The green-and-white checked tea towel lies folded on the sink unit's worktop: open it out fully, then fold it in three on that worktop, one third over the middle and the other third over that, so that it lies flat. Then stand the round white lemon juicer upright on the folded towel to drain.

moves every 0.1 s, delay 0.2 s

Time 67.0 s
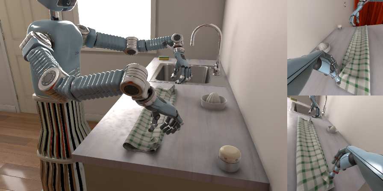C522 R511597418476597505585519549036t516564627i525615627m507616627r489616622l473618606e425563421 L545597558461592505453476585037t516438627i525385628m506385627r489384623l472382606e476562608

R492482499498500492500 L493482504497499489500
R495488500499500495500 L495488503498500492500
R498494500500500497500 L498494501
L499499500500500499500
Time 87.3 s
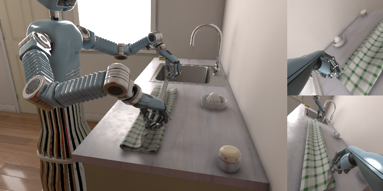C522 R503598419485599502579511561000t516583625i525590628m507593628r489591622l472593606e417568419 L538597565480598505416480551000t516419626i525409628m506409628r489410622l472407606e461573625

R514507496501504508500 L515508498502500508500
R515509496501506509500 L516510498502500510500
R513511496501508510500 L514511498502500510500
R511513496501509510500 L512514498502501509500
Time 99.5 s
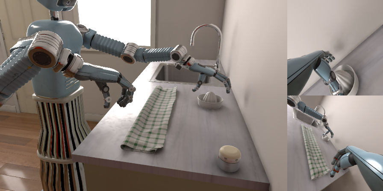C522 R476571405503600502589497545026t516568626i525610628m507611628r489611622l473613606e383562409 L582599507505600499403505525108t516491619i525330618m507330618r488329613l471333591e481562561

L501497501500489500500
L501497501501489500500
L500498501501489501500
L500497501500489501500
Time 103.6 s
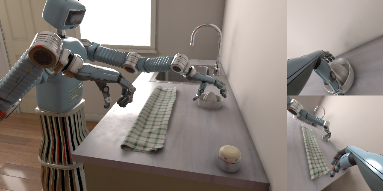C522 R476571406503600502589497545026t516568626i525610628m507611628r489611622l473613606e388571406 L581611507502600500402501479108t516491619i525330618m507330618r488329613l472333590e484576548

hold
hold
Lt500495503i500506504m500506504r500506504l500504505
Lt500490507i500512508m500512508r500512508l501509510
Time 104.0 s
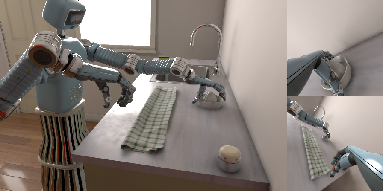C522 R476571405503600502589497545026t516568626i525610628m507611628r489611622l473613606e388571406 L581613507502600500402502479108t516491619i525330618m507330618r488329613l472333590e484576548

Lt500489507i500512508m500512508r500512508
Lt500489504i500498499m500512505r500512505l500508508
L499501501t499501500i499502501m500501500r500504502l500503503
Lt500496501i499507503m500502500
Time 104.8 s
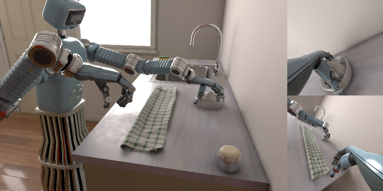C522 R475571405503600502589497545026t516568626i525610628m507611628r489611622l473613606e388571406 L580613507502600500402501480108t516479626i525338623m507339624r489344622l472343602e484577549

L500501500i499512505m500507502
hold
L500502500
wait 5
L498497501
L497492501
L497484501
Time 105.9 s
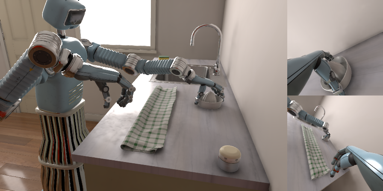C522 R476571405503600502589497545026t516568626i525610628m507611628r489611622l473613606e388571406 L580612507502600500402502479108t516476627i525340624m507341625r488345622l472344603e484577549

L496480501
L496482501
L498487501t500490502i500509504m499506502r500502501l500501501
L499493501
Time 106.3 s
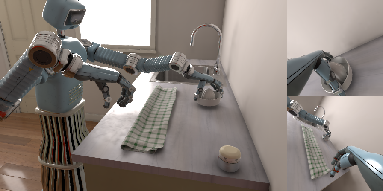C522 R476571405503600502589497545026t516568626i525610628m507611628r489611622l473613606e388571406 L579606508502600500402502479108t516475627i525343625m507342625r488346623l472344603e485576550

hold
Lm500506502
hold
hold
L499499499e502494503
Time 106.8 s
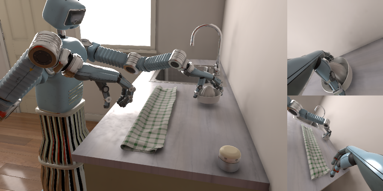C522 R476571405503600502589497545026t516568626i525610628m507611628r489611622l473613606e388571406 L579604508501600500402501479108t516475627i525343626m507343626r488347623l472345604e485575551

Le504489507
Le505487509
Le505486508
Le504486507
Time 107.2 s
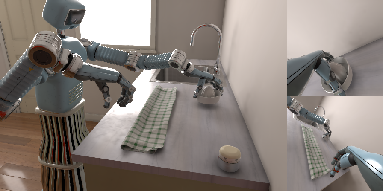C522 R476571405503600502589497545026t516568626i525610628m507611628r489611622l473613606e388571406 L579604507502600500402502479108t516475627i525343626m507343626r488347623l472345604e487571553

Le504485506
Le504485505
Le503485504
hold
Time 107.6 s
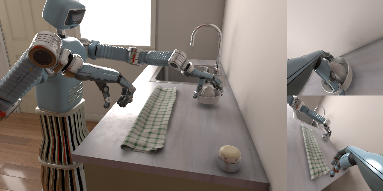C522 R476571405503600502589497545026t516568626i525610628m507611628r489611622l473613606e388571406 L579604507502600500402502479108t516475627i525343626m507343626r488347623l472345604e488565556

Li500508503r500502501
hold
hold
L495499501500502500500
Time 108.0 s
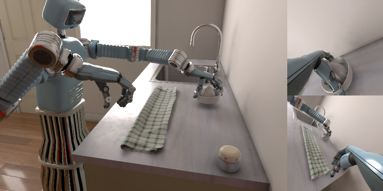C522 R476571405503600502589497545026t516568626i525610628m507611628r489611622l473613606e388571406 L579604508502600500402502479108t516475627i525343626m507343626r488347624l472345604e489563556

L490498501500506500500e505500521
L483497502500510500500e506501533
L477497502500513500500e505503539
L474497502500515500500
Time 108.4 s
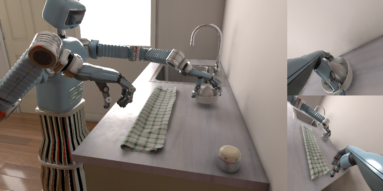C522 R476571405503600502589497545026t516568626i525610628m507611628r489611622l473613606e388571406 L574604508502600500401502488108t516475627i525343626m507343626r488347624l472345604e490564565

L474497501500515501500
L474497500500515501500
L473497498500515501500
L472497497500515501500
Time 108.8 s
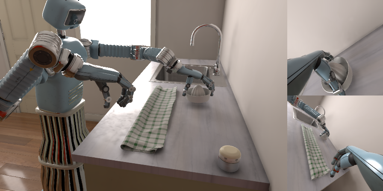C522 R476571405503600502589497545026t516568626i525610628m507611628r489611622l473613606e388571406 L563603508503600500401503511108t516475627i525343626m507343626r488347624l472345604e491565581

L472497496499515501500
L471498495499515501500i501507503r500502501
L471499495500515501500e496498519
L471499494500515501500e496497517
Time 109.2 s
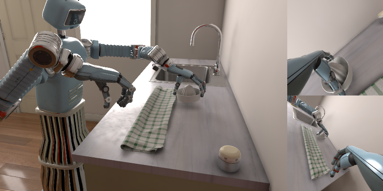C522 R476571405503600502589497545026t516568626i525610628m507611628r489611622l473613606e388571406 L551602506502600499406502533108t516475627i525343626m507343626r488348624l472345604e489567591

L470499493500515501500
L470500492500515500500
L470500492500515500500
L470500492500515501500
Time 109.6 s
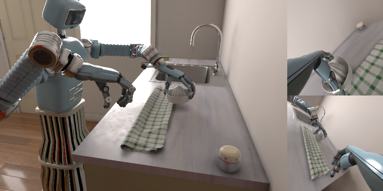C522 R476571405503600502589497545026t516568626i525610628m507611628r489611622l473613606e388571406 L537603503502600499416502554108t516475627i525343626m507343626r488348624l472345604e487566598

L469500492500515501500
L469501491500515501500
L470501491500515500500
L477500494500511500500
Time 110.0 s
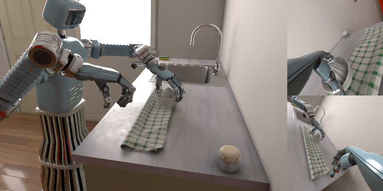C522 R476571405503600502589497545026t516568626i525610628m507611628r489611622l473613606e388571406 L524603499501600499430502572108t516475627i525343626m507343626r488348624l472345604e486567602

L485500497500507501500
L492500498e500497502
Le500497501
hold
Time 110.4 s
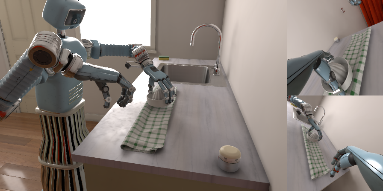C522 R476571405503600502589497545026t516568626i525610628m507611628r489611622l473613606e388571406 L516604497501600499440501580108t516475627i525343626m507343626r488348624l472345604e486567604

Li500506502
L500500500
L500503500
L500508500
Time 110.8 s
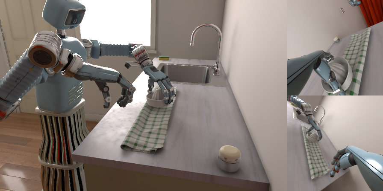C522 R476571405503600502589497545026t516568626i525610628m507611628r489611622l473613606e388571406 L516604497500600499440501580108t516475627i525343626m507343626r488348624l472345604e486567603

L500511500
L500512501
L499510501
L499507501
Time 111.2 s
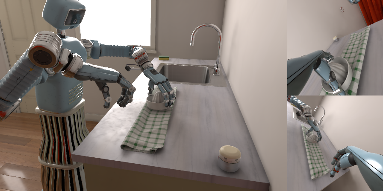C522 R476571405503600502589497545026t516568626i525610628m507611628r489611622l473613606e388571406 L517609497500600499440501580108t516475627i525343625m507343626r488348624l472345604e485570603

L499505500
L500504500t500493502i500505502m499504501
Lt500498501i500502501m500501501r500501500
Lt500501500i500499500m500499500r500499500l500499499
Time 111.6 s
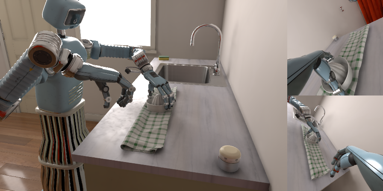C522 R475571405503600502589497545026t516568626i525610628m507611628r489611622l473613606e388571406 L516610497501600499440501580108t516475627i525343625m507343626r488348624l472345604e485571603

Lt500502498i500497498m500497498r500496499l500497497
Lt500504497i500496497m500496496r500495498l500495496
Lt501511493i500489492m500490493r500486492l500490490
Lt501511493i500488492m500490493r500487492l500491491
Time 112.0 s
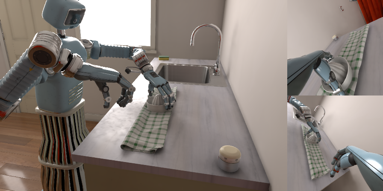C522 R476571405503600502589497545026t516568626i525610628m507611628r489611622l473613606e388571406 L517611497500600499439501580108t516480625i525339623m507339624r488344623l472342601e485571603

Lt501512492i500493496r500489492
Li500499500m500498499l500497496
Lt500503498
Lt499501499l500499499
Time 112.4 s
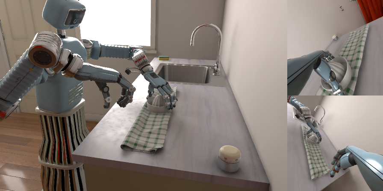C522 R476571405503600502589497545026t516568626i525610628m507611628r489611622l473613606e388571406 L516611497500600499439501580108t517490619i525329617m507330617r488330614l472334592e485571603

hold
hold
L499499500
hold
L500498500
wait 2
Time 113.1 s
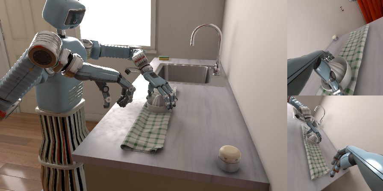C522 R476571405503600502589497545026t516568626i525610628m507611628r489611622l473613606e388571406 L516611497500600499440501580108t516490619i525329617m507330618r488329613l472333591e485571603

hold
L500499501
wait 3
L500494499
L501488498
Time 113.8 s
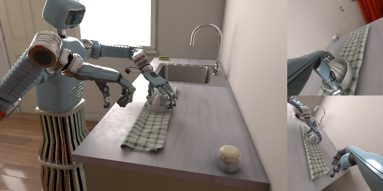C522 R476571405503600502589497545026t516568626i525610628m507611628r489611622l473613606e388571406 L516611497501600499440501580108t516490619i525329617m507330618r488329613l472333591e485571604

L501483498
L501478498
L501468499
L501460501e502475499
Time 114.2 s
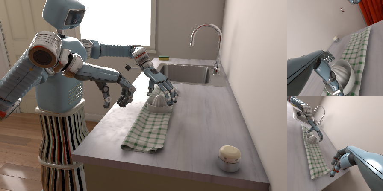C522 R476571405503600502589497545026t516568626i525610628m507611628r489611622l473613606e388571406 L517603496500600499440501580108t516490619i525329618m507330618r488329613l472333591e486567602

L500458506500501500500e500473503
L500460514e496476511
L500469530500501500500
L499478544499502500500
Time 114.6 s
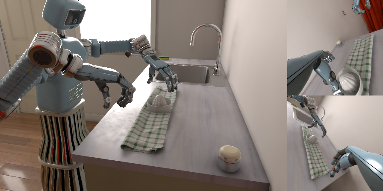C522 R476571405503600502589497545026t516568626i525610628m507611628r489611622l473613606e388571406 L517586499501600499440501580108t516490619i525329618m507330618r488329613l472333591e486556604

L499485550499503500500
L500487552500503500500
L500488551501503500500
L499488551501503501500
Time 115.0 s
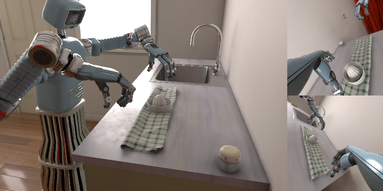C522 R476571406503600502589496545026t516568626i525610628m507611628r489611622l473613606e388571406 L517577520502600497443503582108t516490619i525329618m507330618r488329613l472333591e475552623

L499487552500502501500
R500500501 L499487552500502500500
L500488552500503500500
L500488552501503501500e463482520
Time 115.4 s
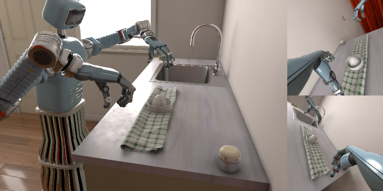C522 R476571406503600502589496545026t516568626i525610628m507611628r489611622l473613606e388571406 L517571543502600497447504585108t516490619i525329618m507330618r488329613l472333591e459547638

L500487552501502501500
L500487550500502501500
L500491541500502501500
L500494530
